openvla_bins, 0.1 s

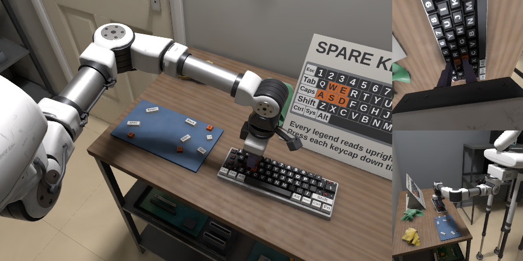R 151 73 866, -2 63 77, -43 70 -58, 26. Base. Camera 1571, -5 -66 -75

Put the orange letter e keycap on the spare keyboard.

128 128 128 127 129 127 70 128 128 128
